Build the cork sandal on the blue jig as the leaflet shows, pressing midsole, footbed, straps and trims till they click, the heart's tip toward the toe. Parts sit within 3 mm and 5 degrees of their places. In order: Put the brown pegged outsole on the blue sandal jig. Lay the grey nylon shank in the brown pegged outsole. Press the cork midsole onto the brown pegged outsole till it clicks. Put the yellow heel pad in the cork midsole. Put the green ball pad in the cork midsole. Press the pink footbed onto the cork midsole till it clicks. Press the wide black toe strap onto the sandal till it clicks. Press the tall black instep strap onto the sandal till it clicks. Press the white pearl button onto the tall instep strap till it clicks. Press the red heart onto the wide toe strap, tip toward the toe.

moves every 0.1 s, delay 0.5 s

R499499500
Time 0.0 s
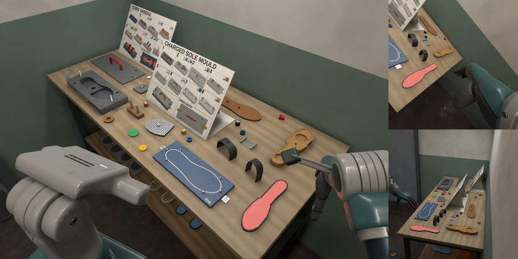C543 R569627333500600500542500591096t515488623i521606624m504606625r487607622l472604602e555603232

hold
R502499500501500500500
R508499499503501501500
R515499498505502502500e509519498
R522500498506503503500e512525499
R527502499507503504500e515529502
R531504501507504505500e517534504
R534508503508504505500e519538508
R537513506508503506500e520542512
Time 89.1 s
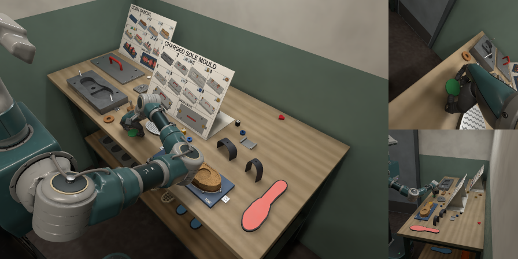C543 R432694454500600500414500550025t516519607i516575607m506544563r490541557l478542551e491646371

R537477467500504500500e533490467
R541490463499504500500e532497459
R543499461499504501500e529502454
R543500461499504501500
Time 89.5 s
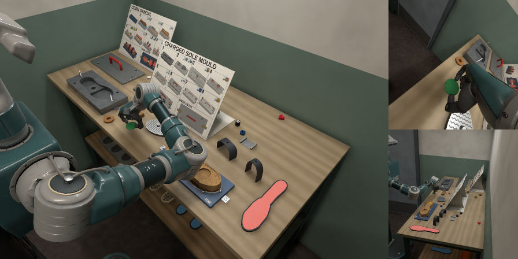C543 R433680453500600501414500550025t516520606i516574608m506545563r490542556l478542551e494640372

R543500462500504500500
R543500462499504500500
R543500462499504500500
R543500462499505500500
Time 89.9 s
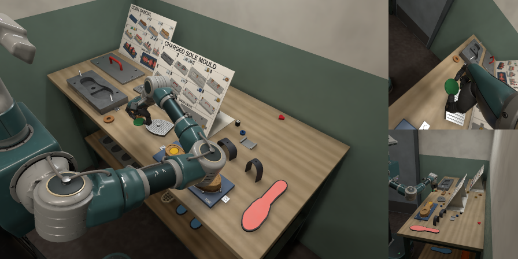C543 R447669442501600501416500555025t516520606i516575608m506545563r490542556l478542551e507635360

R543500462499505499500
R543500461499504500500t501504500r500501499e508491450
R543499462500504500500t501502500i500496498r500501500
R543500462500504500500m500499501r500500501l501499501
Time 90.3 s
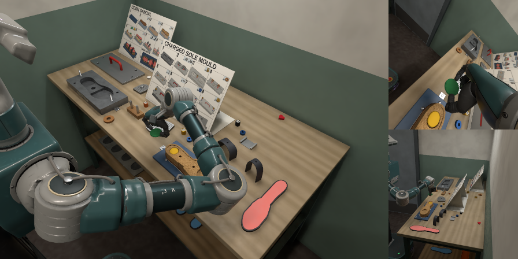C543 R466669426500600501420499560025t516520606i516575608m506545563r490542556l478542551e517636340

R542505462499504500500i500497499m500499502r500499502l501499502
R540511465499504500500m500499503r500499502
R529522474499503499500r500500502
R517529484500502499500
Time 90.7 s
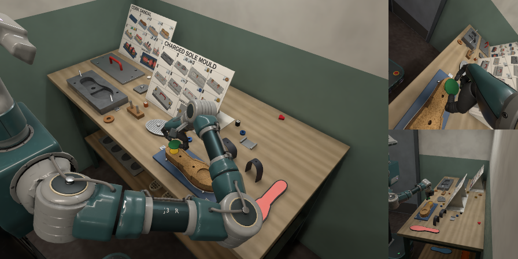C543 R484669411500600500424500565025t516520607i516575608m506545563r490542556l478542551e522634319

R506525494
R501514498
R498505500
R499502500
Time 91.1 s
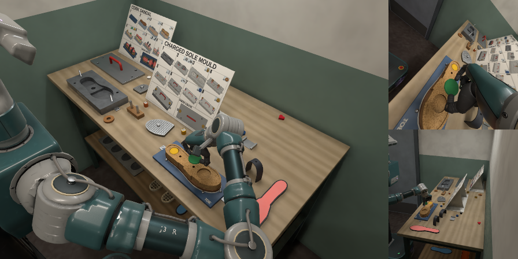C543 R502671396500600500428499569025t516519607i516574608m506544565r490542558l479541553e521631301

hold
hold
hold
hold
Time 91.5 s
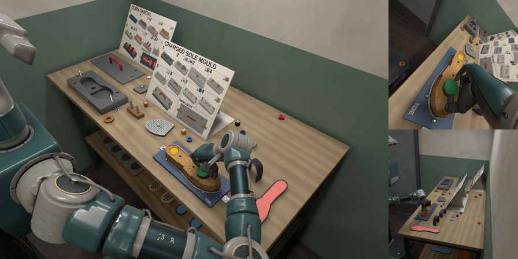C543 R507680392500600501429500570025t516519607i516574608m506544566r490542559l479541553e520634296

R498499500
hold
R498499501
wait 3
R499499500502500499500
R500499501506500498500
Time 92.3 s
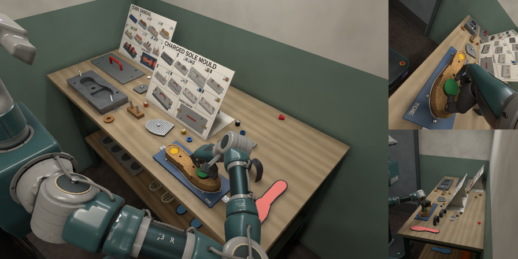C543 R507681392500600501429500570025t516519607i516574608m506544566r490542559l479541553e520634296

R501500502509500497500
R500502502507500498500
R500504501
R499506501
R498506500
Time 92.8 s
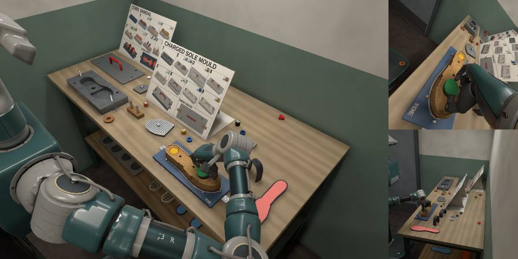C543 R507681392501600501429499570025t516519607i516574608m506544566r490542559l479541553e520634296

R498506500
R498505500
R499506500e500499499
R499499500t500504499i501497499
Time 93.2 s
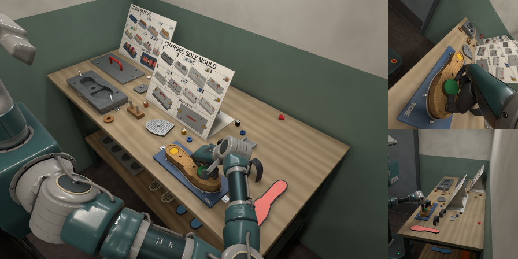C543 R508682393503599510429495570025t516519607i516574608m506544566r490542559l479541553e519634293

Ri501496499r500500499
Rm500500499l500500499
R498500500
Rm500501498r500501499
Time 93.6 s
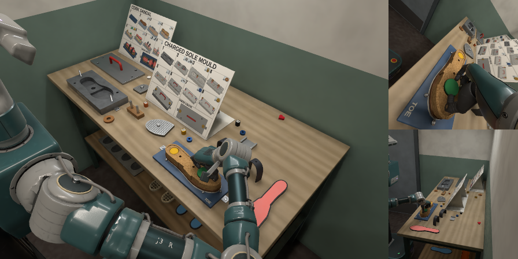C543 R508684393503599510429495570025t516519607i516574607m506544566r490542559l479541553e519635293

hold
Ri500497499
R498499500t500502500i500498500
R498498500t500499500i500501500m500499501r500499500
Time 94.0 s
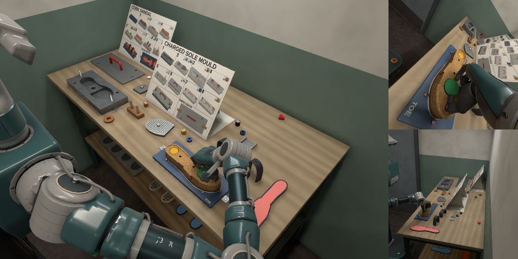C543 R508684393503599510429495570025t516519607i517574607m506544566r490542558l479541553e519634293

Rt498499500
R499497501t498498500i500502500
R499494500t499495503i499505502m500500503r500500502l500500502
R499490500t501496502i499505502m500499505r500498503
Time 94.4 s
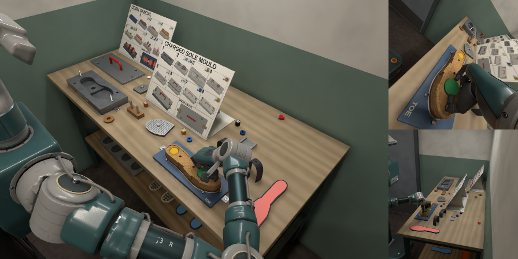C543 R508684393503599510429495570025t516519607i517574607m506545564r490543558l478541552e519634293

R499486500m500500506r500499506l501497503
R499483501m500500506l501498503
R498485500r500500504l501499503
R498489500l500500502
